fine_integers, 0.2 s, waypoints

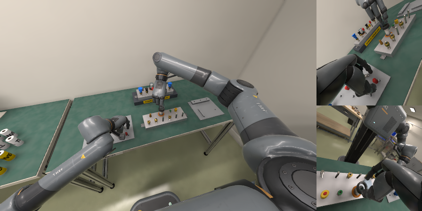R 546 -137 108, -4 1 -100, -86 51 4, 16, tips 18 23 124, 25 66 125, 6 45 63, -14 43 56. L 466 84 42, 3 -2 -100, -93 38 -4, 17, tips 17 -23 124, 26 -70 125, 6 -43 75, -13 -40 66. Base. Head -14 45. Camera 129 -19 534, 69 -17 -71, -24 -97 0
54590,-13693,10809,15375,-27076,-392,1639,1751,2282,12378,2527,6636,12493,560,4506,6319,-1358,4303,5609,46580,8352,4223,-17448,25931,-546,1741,1715,-2283,12372,2562,-7008,12491,560,-4340,7529,-1310,-4015,6640,0,0,0,-2386,7837

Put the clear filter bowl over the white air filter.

54631,-13594,9493,15367,-27083,-393,123,1993,3476,12161,2428,5553,12201,560,4515,6321,-1339,4313,5612,46585,8356,4227,-17447,25931,-548,1711,1707,-2311,12370,2557,-6959,12409,560,-4344,7558,-1309,-4012,6604,1,1,-1,-2381,7839
